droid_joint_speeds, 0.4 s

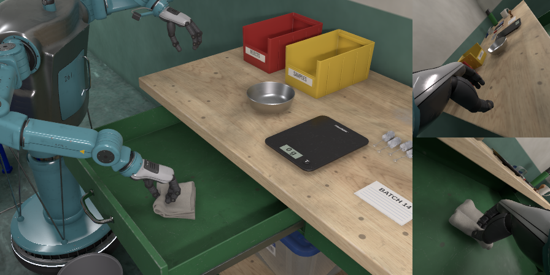R joints 105 74 -106 89 96 -34 1, 596 -424 39, 3 11 -99, 98 21 5, 8, tips 17 35 125, 20 57 126, 5 58 124. L joints 108 38 -72 126 52 -92 73, 544 100 243, 24 -4 -97, -96 14 -25, 44, tips 15 -17 125, 21 -76 125, 4 -77 125. Torso joints 163. Camera 928 -1336 846, -19 82 -55, 98 20 -4

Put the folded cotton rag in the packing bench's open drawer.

[-0.01, 0.06, -0.05, 0.13, -0.25, 0.04, 0.18, 1.00, 0.000, 0.000, 0.000, 0.000, 0.000, 0.000, 0.000, 0.000, 0.000, 0.00, 0.00, 0.00, 0.00, 0.00, 0.00, 0.00, 0.54, 0.000, 0.000, 0.000, 0.000, 0.000, 0.000, 0.000, 0.000, 0.000, 0.000]
